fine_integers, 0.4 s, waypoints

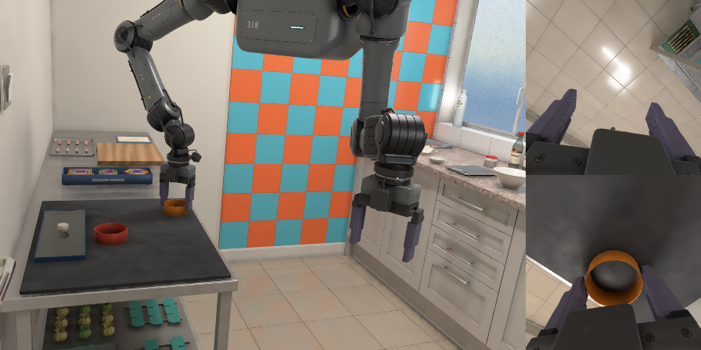R 110 -297 40, 0 0 -100, 33 -95 0, 73. L 274 421 190, 0 0 -100, 0 -100 0, 94. Base. Camera 1080 726 524, -78 -57 -26, -61 79 9
11038,-29698,3964,30959,5191,67,7268,27386,42055,19021,31415,1,1,9400,0,0,0

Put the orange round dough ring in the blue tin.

11038,-29698,4364,30964,5190,70,6874,27328,42068,19034,31416,1,1,9400,-1,0,-2
